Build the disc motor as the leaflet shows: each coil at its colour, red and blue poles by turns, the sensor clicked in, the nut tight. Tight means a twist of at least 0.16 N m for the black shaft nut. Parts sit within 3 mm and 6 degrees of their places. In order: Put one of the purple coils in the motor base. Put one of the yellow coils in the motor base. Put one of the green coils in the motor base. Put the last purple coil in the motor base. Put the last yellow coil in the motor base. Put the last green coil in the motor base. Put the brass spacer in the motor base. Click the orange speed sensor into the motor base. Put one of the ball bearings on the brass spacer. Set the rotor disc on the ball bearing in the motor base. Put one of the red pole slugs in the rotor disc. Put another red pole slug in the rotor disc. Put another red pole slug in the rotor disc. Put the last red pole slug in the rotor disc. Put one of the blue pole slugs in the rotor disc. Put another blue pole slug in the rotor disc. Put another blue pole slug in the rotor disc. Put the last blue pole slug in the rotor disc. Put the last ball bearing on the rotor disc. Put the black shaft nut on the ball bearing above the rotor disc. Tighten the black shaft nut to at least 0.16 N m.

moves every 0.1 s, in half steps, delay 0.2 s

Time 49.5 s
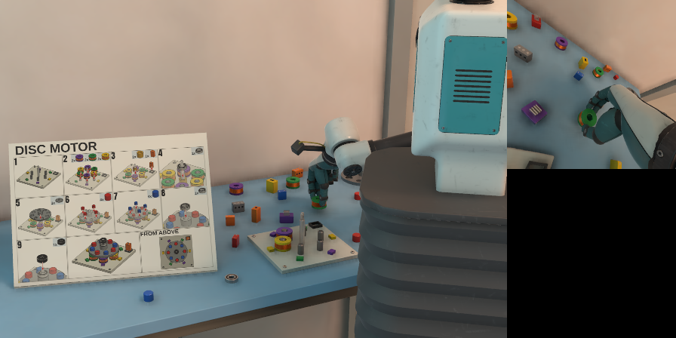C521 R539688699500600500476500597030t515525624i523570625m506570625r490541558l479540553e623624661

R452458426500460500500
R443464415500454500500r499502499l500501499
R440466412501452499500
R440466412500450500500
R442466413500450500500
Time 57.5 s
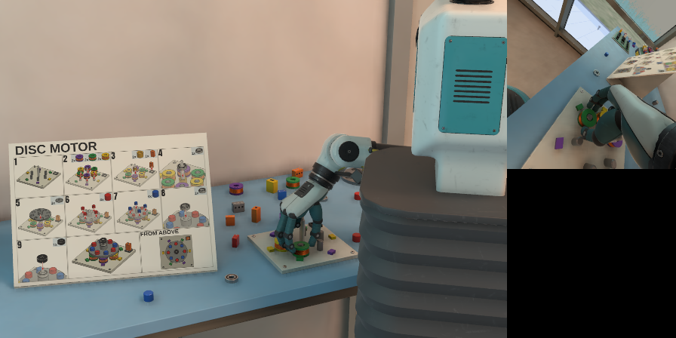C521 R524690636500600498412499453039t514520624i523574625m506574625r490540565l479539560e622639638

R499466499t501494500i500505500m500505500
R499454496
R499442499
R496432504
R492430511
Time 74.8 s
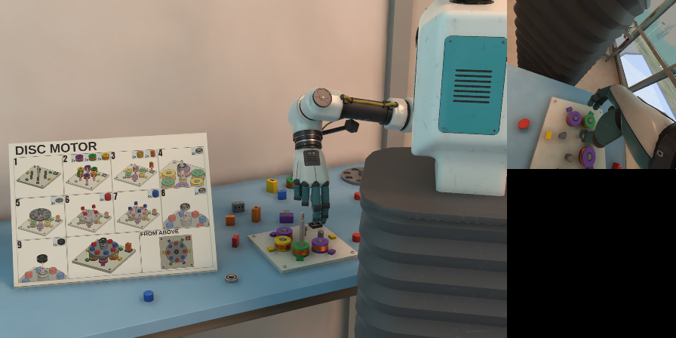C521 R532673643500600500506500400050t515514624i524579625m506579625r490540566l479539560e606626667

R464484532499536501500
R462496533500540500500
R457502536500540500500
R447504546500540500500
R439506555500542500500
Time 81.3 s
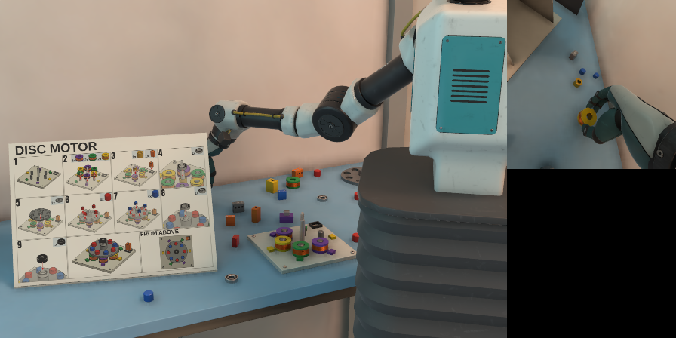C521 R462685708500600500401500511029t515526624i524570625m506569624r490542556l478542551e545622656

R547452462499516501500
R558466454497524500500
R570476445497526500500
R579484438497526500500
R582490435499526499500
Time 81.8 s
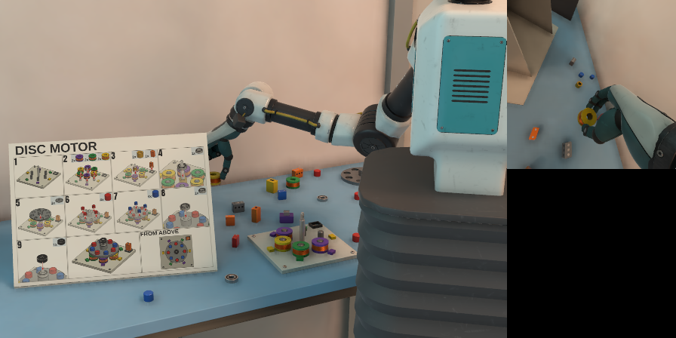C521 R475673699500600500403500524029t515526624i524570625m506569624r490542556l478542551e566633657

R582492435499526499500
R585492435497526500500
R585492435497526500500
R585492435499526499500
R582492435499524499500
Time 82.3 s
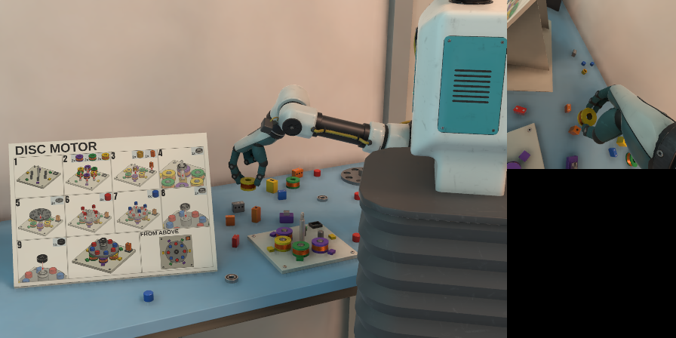C521 R497670682499600499411500546029t515526624i524570625m506569624r490542556l478542551e594638655

R582492435499524499500
R581494433499526499500
R575496439499524499500
R568496443499524499500
R558500454499524499500
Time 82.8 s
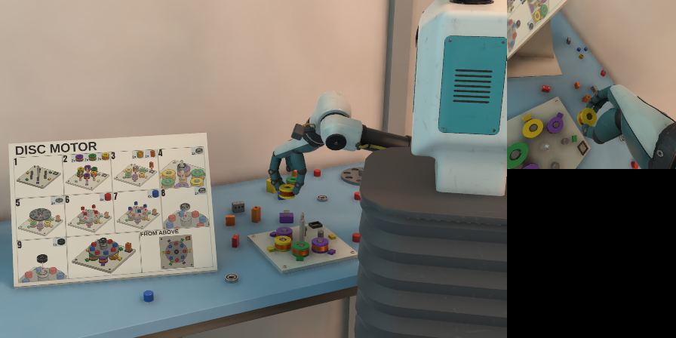C521 R520668664499600499425500566029t515526624i524570625m506569624r490542556l478542551e615640643

R550506459499522499500
R542514465499514499500
R535524470
R521540478
R508550489
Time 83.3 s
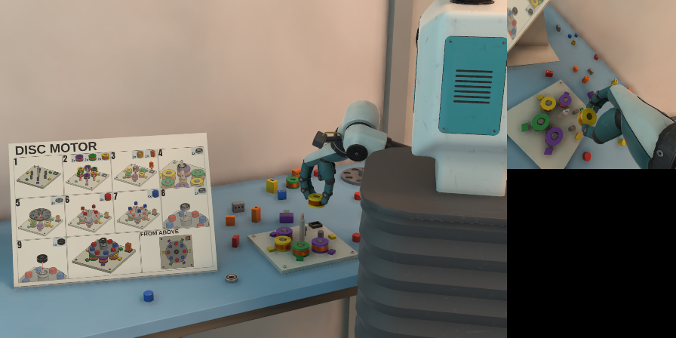C521 R535670653498600498438501578029t515526624i524570625m506569624r490542556l478542551e625643617

R500548497
R499540499
R496522499
R497506497
hold
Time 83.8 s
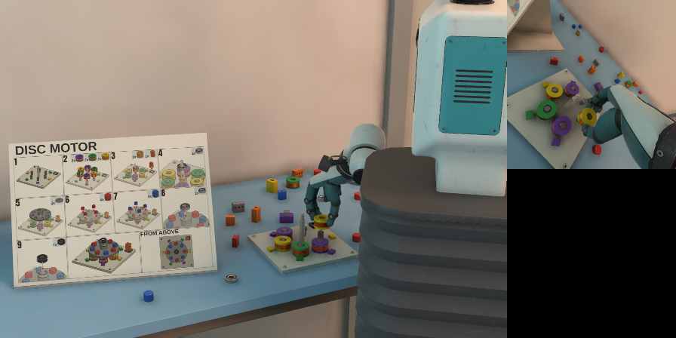C521 R537682652499600497437501578029t515526624i524570625m506569624r490542556l478542551e629641610

hold
hold
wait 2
R494498500
R492500500
hold
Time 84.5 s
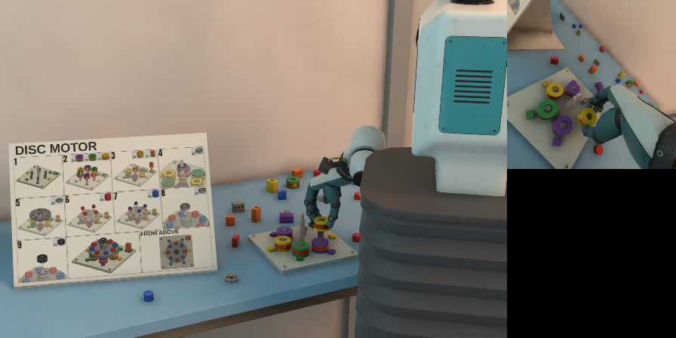C521 R537683652498600498437501578029t515526624i524570625m506569624r490542556l478542551e629641609

hold
hold
R499498499
Rt502515496m500495499r500501500
hold
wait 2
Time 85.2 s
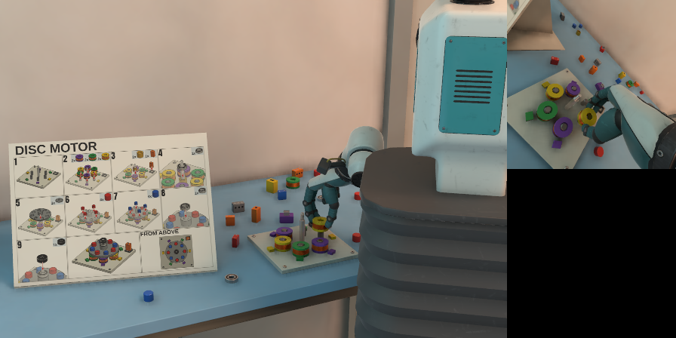C521 R536683652498600498437501578029t515526624i524570625m506570625r490543556l478542551e628642610

R499500499
R500502500
R500506500
R499508499
R497506497
R497506497
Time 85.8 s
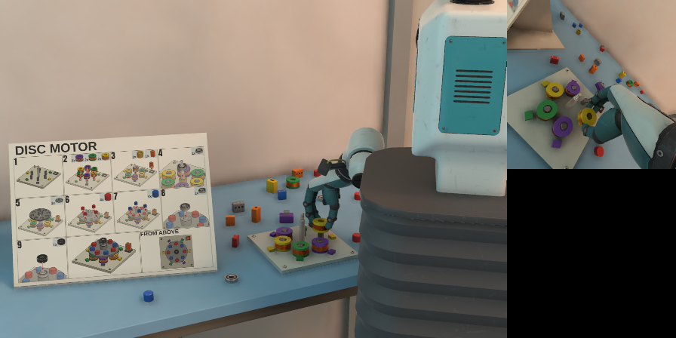C521 R536684652499600498437501578029t515526624i524570625m506570625r490543556l478542550e629642610

R499506499
R499508499
R499508499
R497508497
R497508497
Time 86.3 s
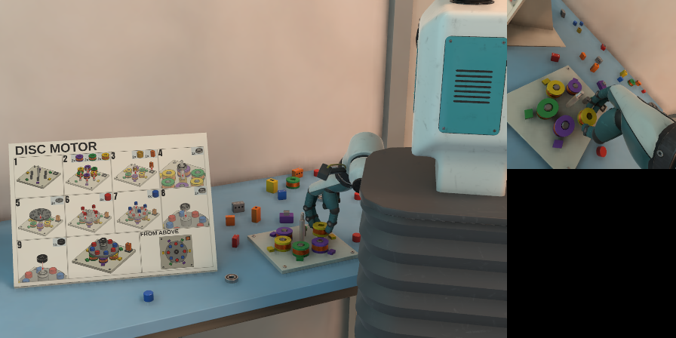C521 R536687652499600498437501578029t515526624i524570625m506570625r490543556l478542550e629641610

R497506497
R499506499
R499508499
R499508499
R497506497
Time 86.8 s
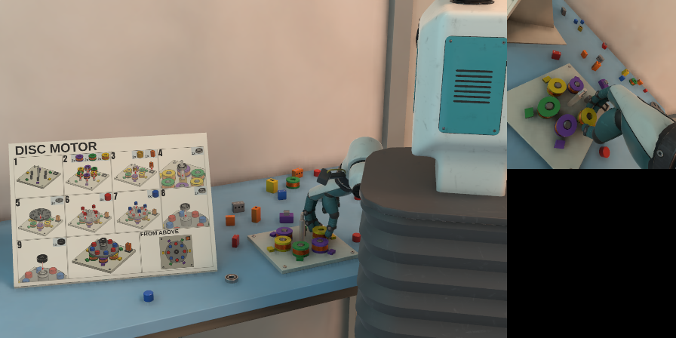C521 R536689652498600498437501578029t515526624i524570625m506570625r490543556l478542551e629642609

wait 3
Rt501507498i500496499m500497499
Rt500501500i500500501m500499500
Rt500498500i500502500m500502500
Rt500497500i500503500m500504500
hold
Rt500498500i500502500
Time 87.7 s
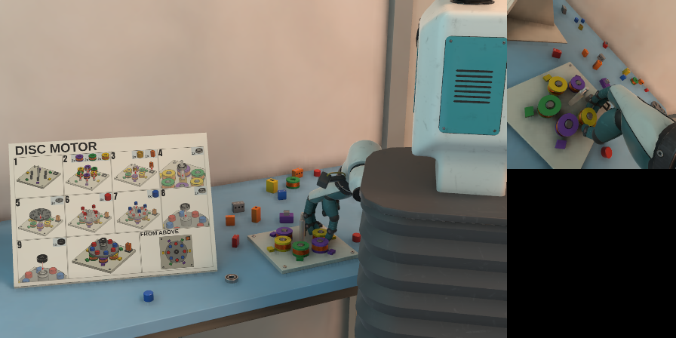C521 R536691652498600498437501578032t515525624i524572626m506570625r490543556l478542550e629642609

Rt500497500i499500500r500498503l500499503
Rr500499503
Rr500498507l501498506
Rr500500504l500499503
Ri501500500r500499503
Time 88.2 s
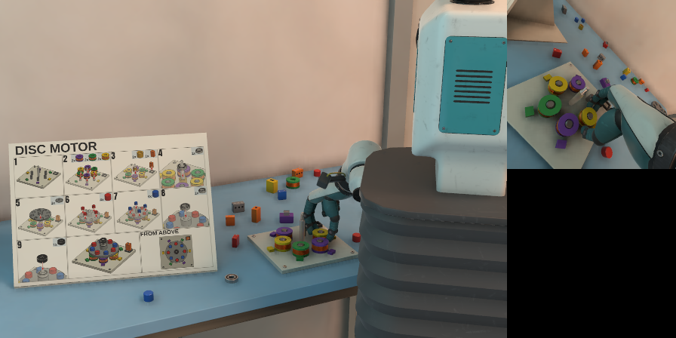C521 R536691652498600498437501578038t515521624i523574625m506574625r490542558l478541553e629642609

R499496499r500500502l500500502
hold
Rr500500502
Rr500500502l500500502
hold
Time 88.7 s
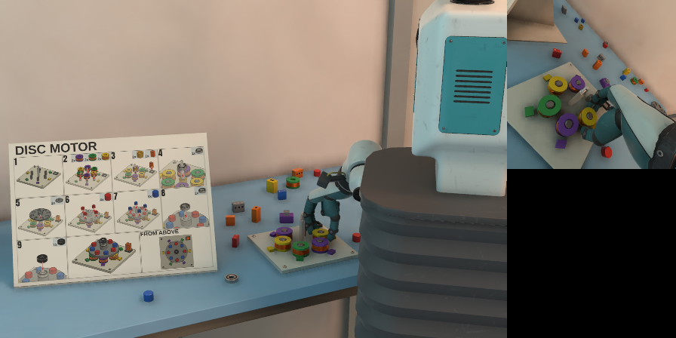C521 R536691652498600498437501578039t515520624i524574625m506574625r490541564l478539557e629642609

Rr500499501
R497492500r500499501l501500501
R497482500
R496474499
R496470499
R490466504503498500500t500494500i500506500m500505500
R482466513506496500500
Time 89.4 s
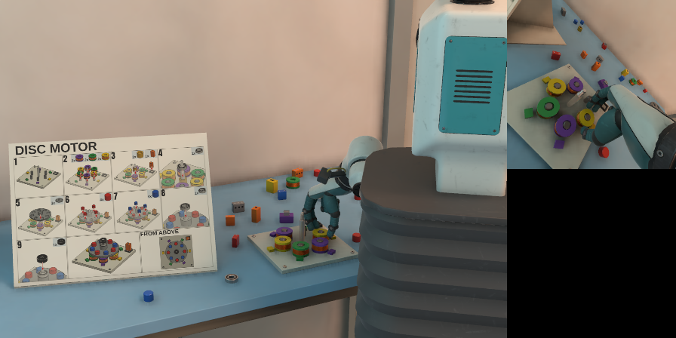C521 R536688652498600498437501578039t515520624i524574625m506574625r490540566l479539560e629642610

R469468523507492501500
R457474533511488503500
R449482542514486503500
R447492546513484501500
R447496549513482498500
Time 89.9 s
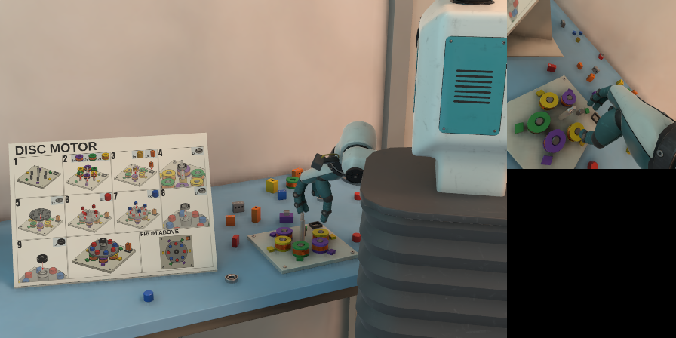C521 R530680657497600503433496574050t515515624i524579625m506579625r490540566l479539560e625643617

R449496556514482497500
R450500563513482496500
R452504576514478494500
R457506589514476488500
R465508594511476486500
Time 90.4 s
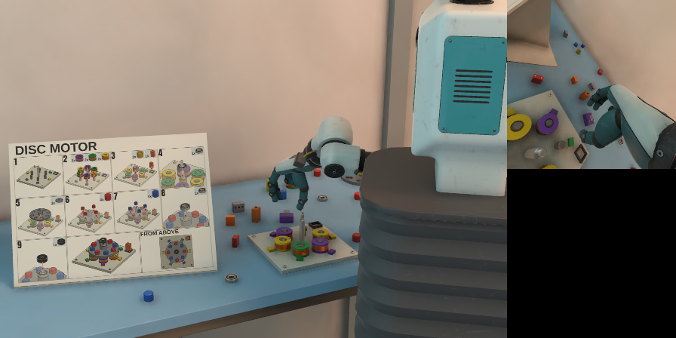C521 R517679673498599514422489561050t515514624i524579625m506579625r490540566l479539560e615643635

R478512598510476484500
R491516599505476483500
R501512603502478483500
R508500602504482487500
R512490600504484490500
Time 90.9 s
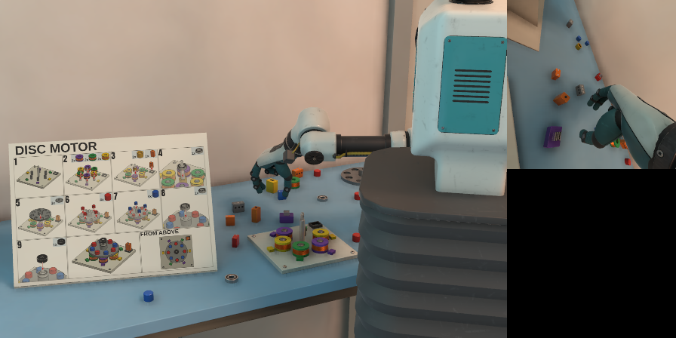C521 R509683699507597523409496541050t515514624i524579625m506579625r490540566l479539560e606634657

R516482599503486491500
R524488590496490496500
R540504574483494498500
R548508563472498503500
R545498557469502512500
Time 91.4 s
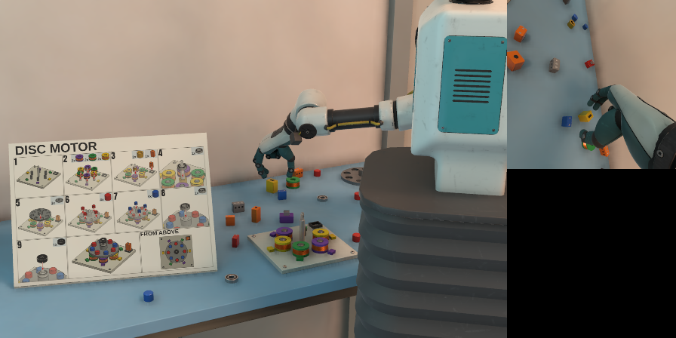C521 R514682727512596525404505527050t515514624i524579625m506579625r490540566l479539560e602620673

R536486549475504515500
R523480536482506516500
R513480521489506512500
R504488507
hold
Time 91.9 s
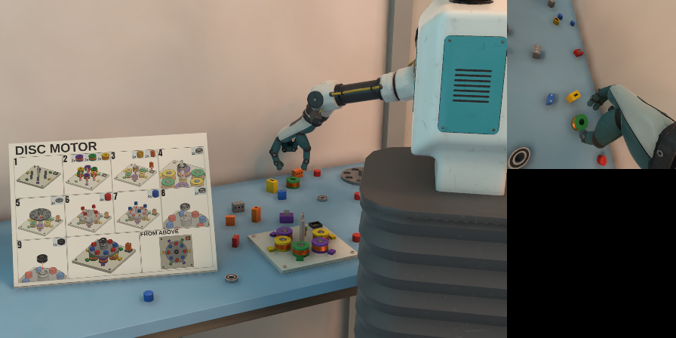C521 R524682741503600502404502527050t515514624i524579625m506579625r490540566l479539560e601607682

R500498494500500500500
R501496496
hold
hold
hold
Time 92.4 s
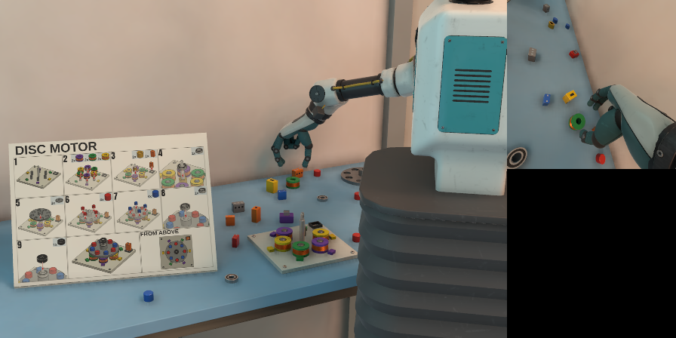C521 R524681743501600500404501529050t515514624i524579625m506579625r490540566l479539560e601605683

hold
R501496493
hold
R501494496
hold
hold
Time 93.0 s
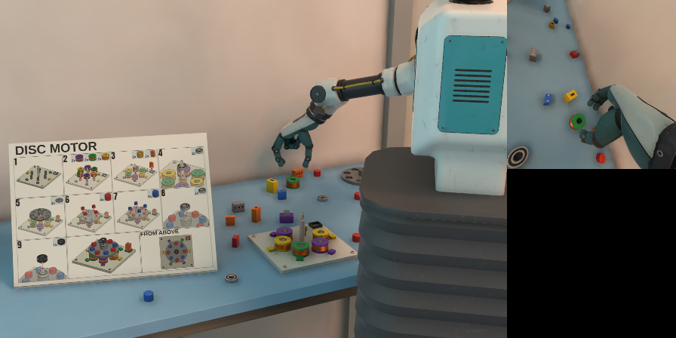C521 R524681742501600500404501528050t515514624i524579625m506579625r490540566l479539560e602605683

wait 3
R500512497
R500530497500500503500
R499540496
R497538497
R499534496
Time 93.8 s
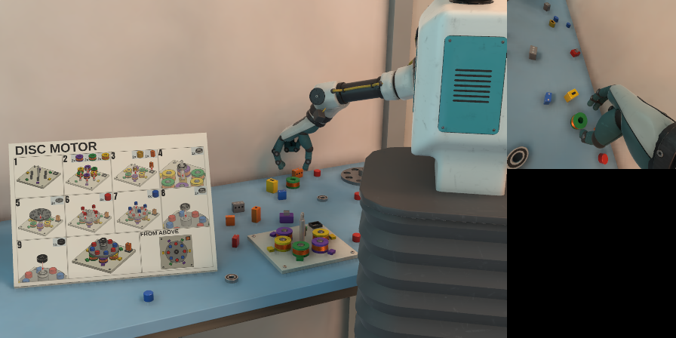C521 R524684742500600500404500529050t515514624i524579625m506579625r490540566l479539560e600608682

R499526496
R499514496
hold
hold
Rt500506500i500494500m500495500
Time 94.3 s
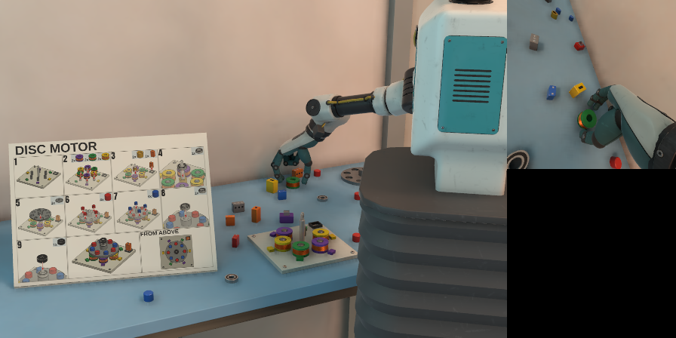C521 R524693742499600500404499528050t515514624i524579625m506579625r490540566l479539560e594615678

Rt500512500i500488500m500489500
Ri500488500m500489500
R501496496t500504500i499499500m500499500
Rt501509498i499498499m500498499r500500498l500500498
Rt501515496i499495498m500495498r500500497
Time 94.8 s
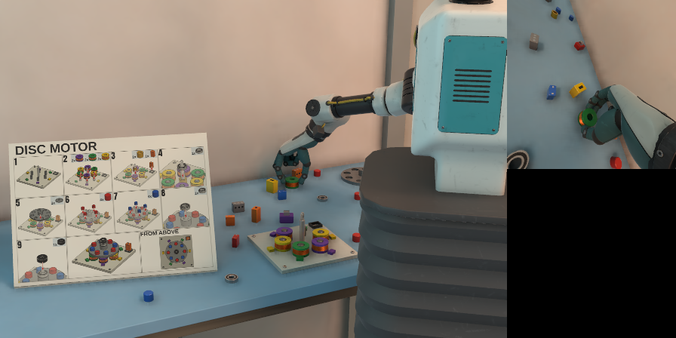C521 R524693742499600500404499528032t515523624i524570626m506570625r490540566l479539560e594615678

Rt501515497i499492499m500493498l501500497
Rt501514497i499491498m500492498r500500497
Rm500491498r500500497l501501498
Rt501515497i499491498l500500498
Rr500500497l500500498
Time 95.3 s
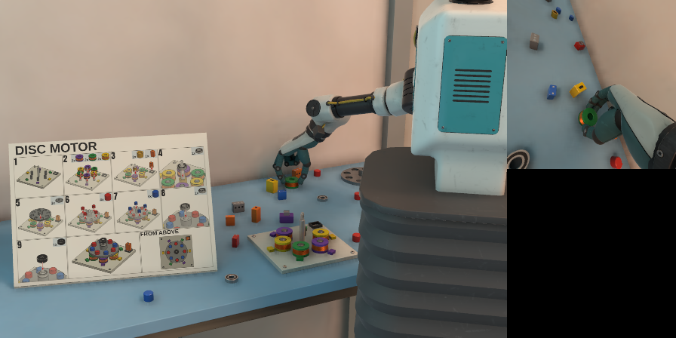C521 R524693742499600500404499528030t515525624i524570625m506571625r490540563l479539557e594615678

hold
Rt501516496r500500497l500500498
R500482497
R500460497r500501498l500501498
R496436487
R490420471
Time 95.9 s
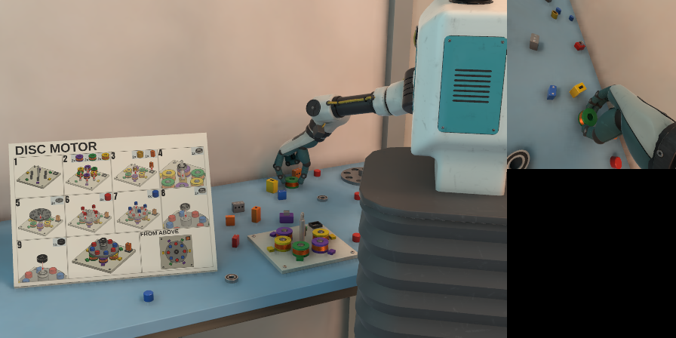C521 R524692742500600500404500528030t515525624i524569625m506570625r491540558l479540553e595615678

R479428447500498500500r499501499l500501499
R469454423500492500500
R463480412499490499500
R463496414499492499500r500502499
R467504427500494500500
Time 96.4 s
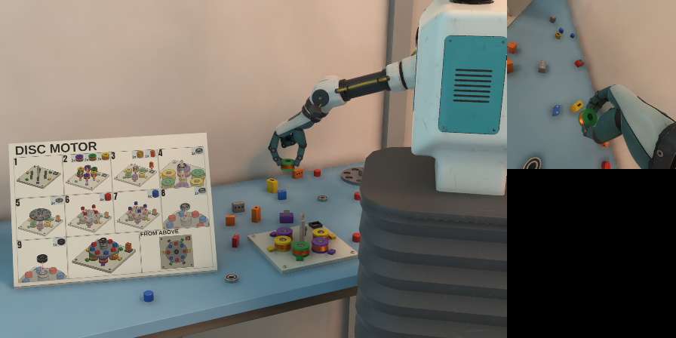C521 R520677732500600501403499526030t515525624i524569625m506570625r490541557l478541552e606600685

R472504437499494501500
R479502449
R485502461500498500500
R492502468500502500500
R502498466500510500500
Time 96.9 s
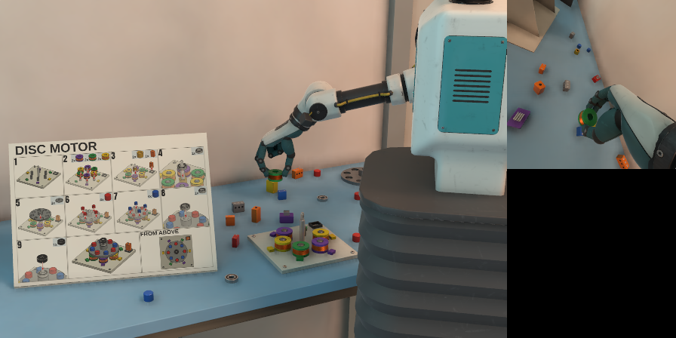C521 R511678714500600500402500521030t515525624i524569625m506570625r490543556l478542551e607607681

R515498453499522499500
R520498433500532500500
R524500417500540500500
R526498406500548500500
R528498405500550500500
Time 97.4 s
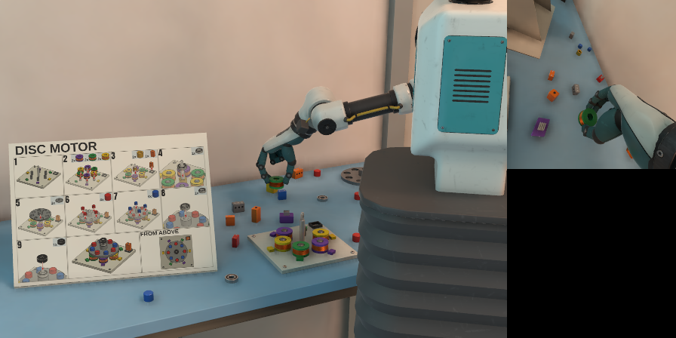C521 R513678703500600500406500534030t515525624i524569625m506570625r490543556l478542551e612611677

R526498406500550500500
R525500408500548500500
R522500413500544500500
R521500423499540499500
R517500436500536497500
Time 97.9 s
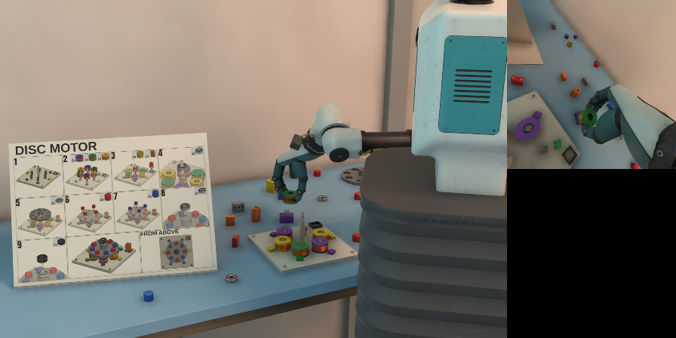C521 R521678678499600500431499572030t515525624i524569625m506570625r490543556l478542551e618635650

R513504449500530497500
R508506457499524499500
R506510467499518499500
R504518476
R502520483
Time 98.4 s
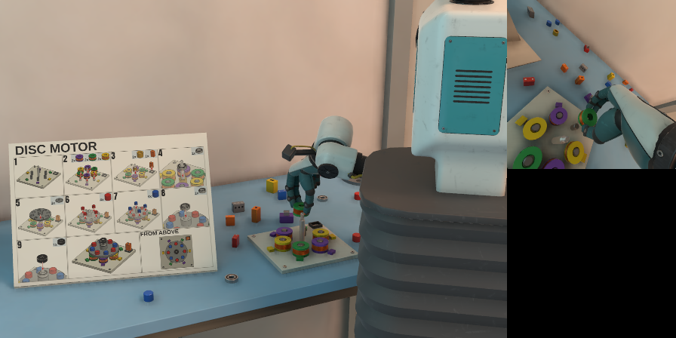C521 R525679662499600500457500590030t515525624i524569625m506570625r490543556l478542551e611648616

R501512490
hold
hold
R499496499t502516496i499493499
hold
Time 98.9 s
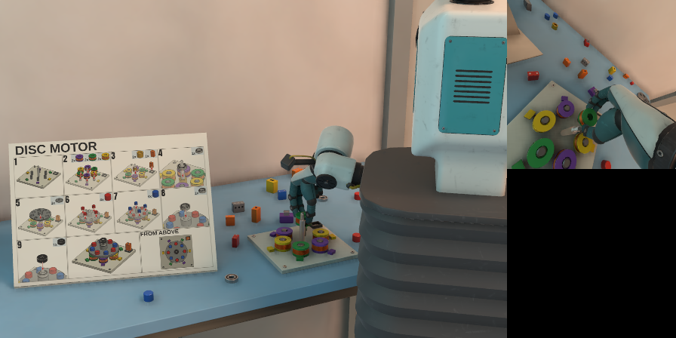C521 R526683658500600500460500592030t515525624i524569625m506570625r490543556l478542551e611649609

hold
R497498500
hold
R497498500
hold
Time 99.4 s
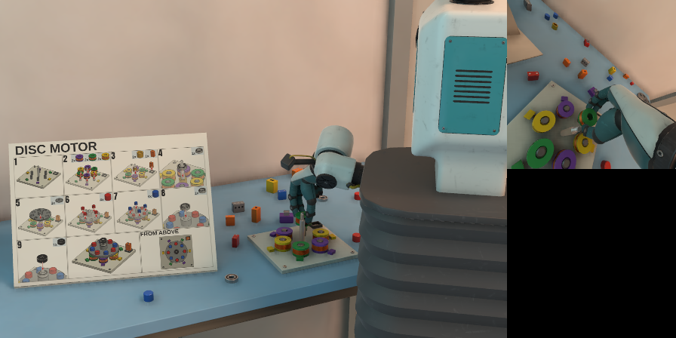C521 R526683659500600500460500592030t515525624i524570626m506570625r490543556l478542551e611649609

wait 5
R499500499
R499502499
R499506499
R499506499
R499508499
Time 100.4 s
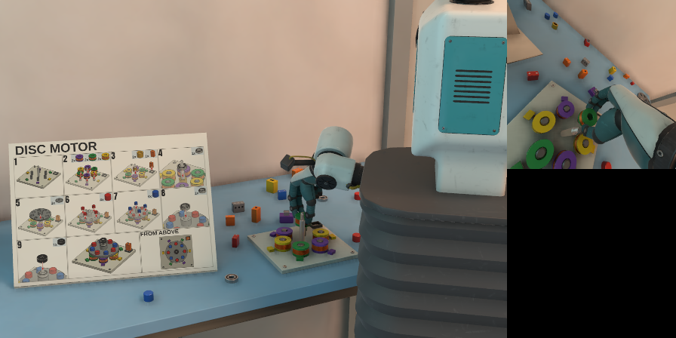C521 R526683659500600500460500592030t515525624i524570626m506570625r490543556l478542551e611649610

R499508499
R499506499
R497506497
R497506497
R499508499
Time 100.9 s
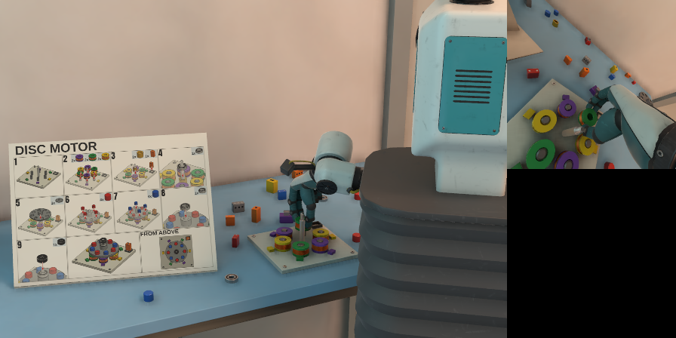C521 R526686659500600500460500592030t515525624i524570626m506570625r490543556l478542551e611649610

R499508499
R499508499
R499506499
R499506499
R499506499
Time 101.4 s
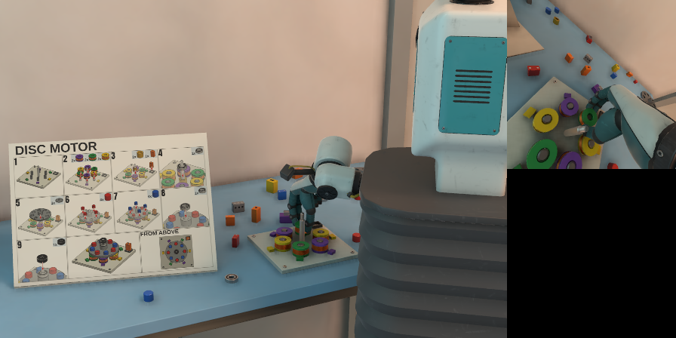C521 R526689659500600500460500592030t515525624i524570626m506570625r490543556l478542551e611649609

R499504499
hold
hold
R499498499
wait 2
Rt501512497i500495499m499494498
Rt500504499i500498499m500498499
